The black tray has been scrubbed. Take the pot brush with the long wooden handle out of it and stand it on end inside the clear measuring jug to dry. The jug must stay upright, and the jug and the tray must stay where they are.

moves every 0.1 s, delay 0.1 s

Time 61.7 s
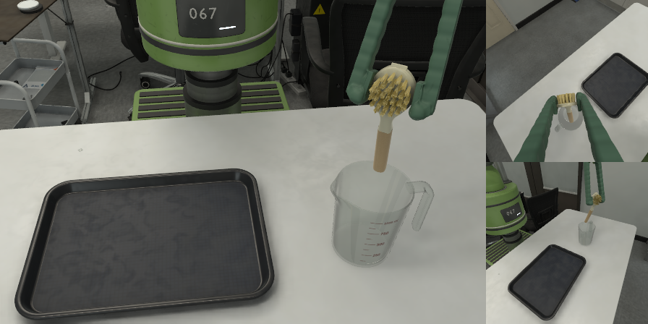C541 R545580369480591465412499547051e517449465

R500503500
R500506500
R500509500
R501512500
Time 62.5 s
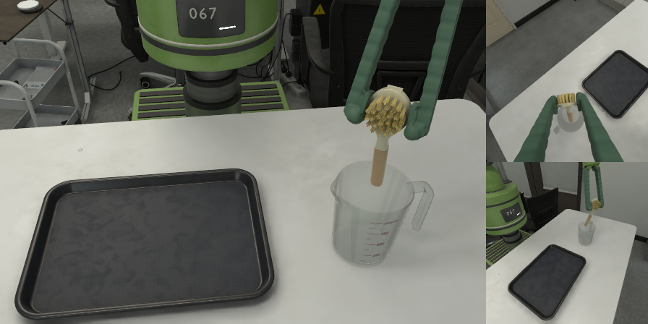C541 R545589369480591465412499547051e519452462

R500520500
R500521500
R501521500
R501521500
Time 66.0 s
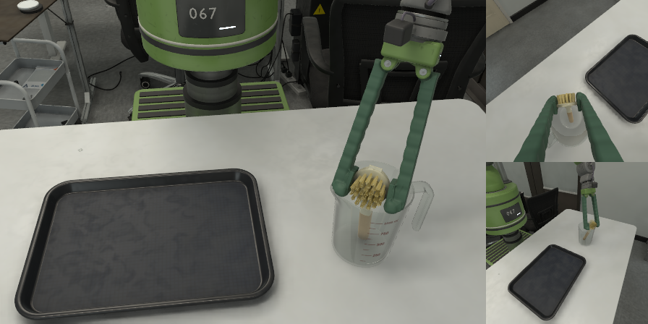C541 R546621369480591465412499547051e527470449

R500500500500500500504
R500500500
R500500500500500500507
hold
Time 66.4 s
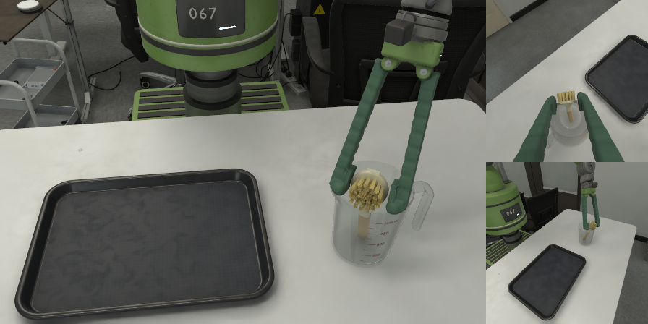C541 R546621369480591465412498547063e528470449

hold
hold
R500500500500500500505
hold
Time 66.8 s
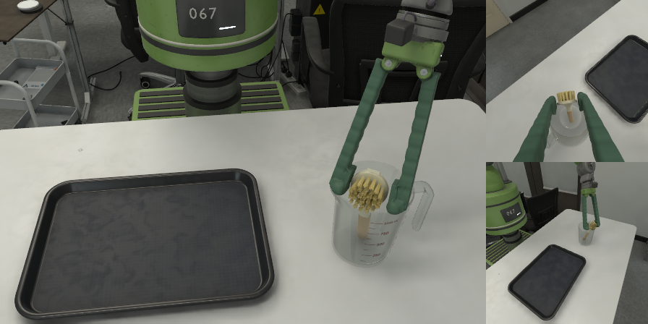C541 R546621369479591465412498547061e528470449

R500500500500500500508
hold
hold
hold
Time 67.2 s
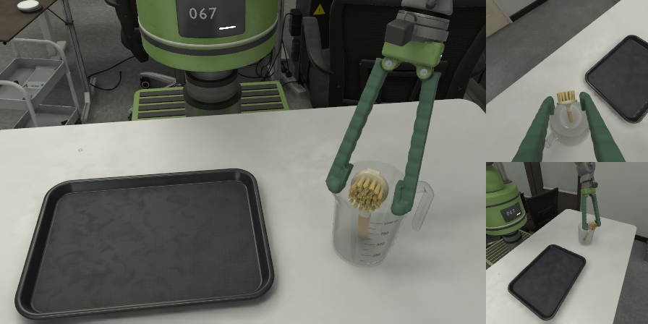C541 R546621369479591465412498547072e528470449

R500500500500500500511
hold
hold
hold
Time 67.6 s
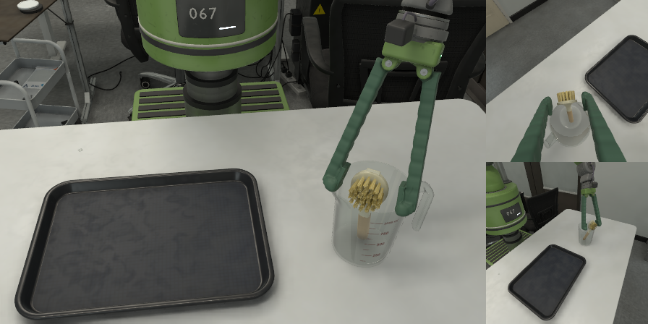C541 R546621369479591465412498547083e528470449

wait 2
R501497500500500500509
R502494501500500500519
R502490503
R502487505500500500528
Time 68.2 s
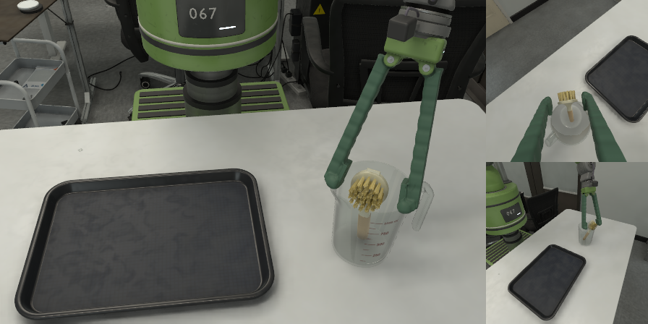C541 R546619370479591465412498547083e528469450

R503482507
R503478509500501500529
R504475509
R506474509500500500522
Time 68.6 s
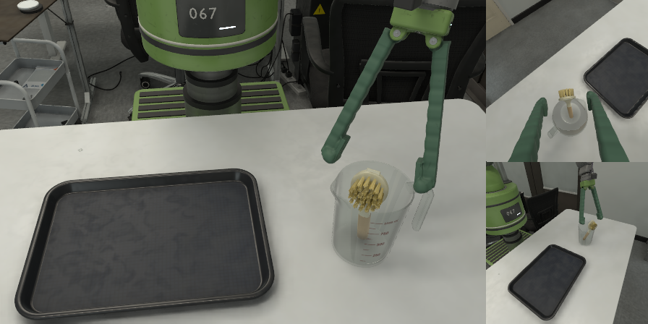C541 R547610373480591464412499547113e527463454

R506473510
R505472510501500501513
R505472510
R505474509
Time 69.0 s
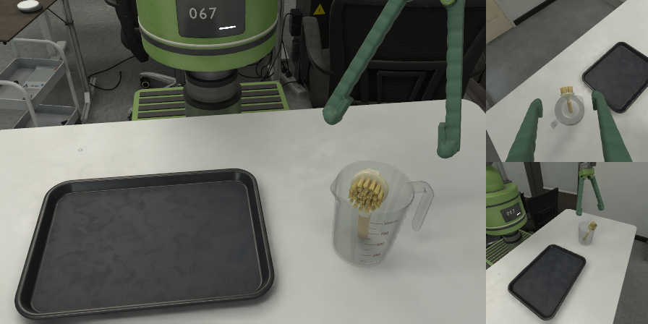C541 R550598377479591464412498547139e525456461

R504475509
R504478508
R503481507
R503484506
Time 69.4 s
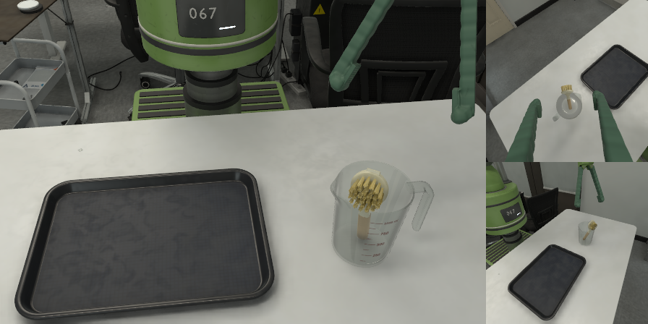C541 R552588381479591465412498547140e522450467

R502489504
R502493502
hold
hold
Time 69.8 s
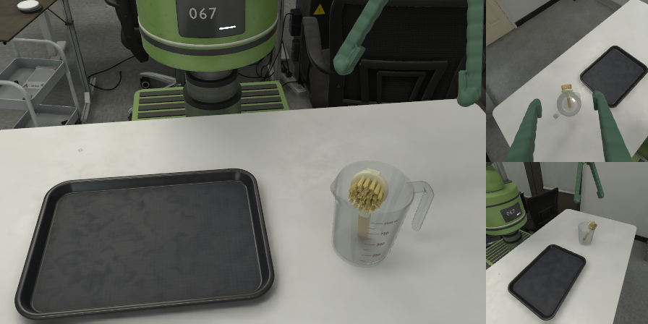C541 R553583382479591465412498547140e521447470

hold
R500500500
hold
hold
